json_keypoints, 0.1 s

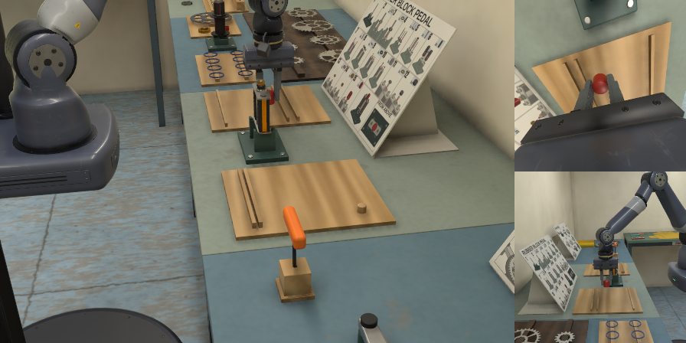R 523 170 911, 0 0 -100, -100 -1 0, 27. Base. Camera 295 -1205 1456, 13 87 -47, 99 -15 -2
{"arm": {"points": [523.4, 170.2, 1030.6, 546.5, 170.4, 910.5, 499.7, 170.2, 910.7]}, "base": [0.0, 0.0, 0.000]}

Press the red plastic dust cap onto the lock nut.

{"arm": {"points": [521.9, 165.3, 1061.8, 542.1, 165.6, 941.7, 500.6, 165.3, 941.9]}, "base": [0.1, 0.0, 0.000]}
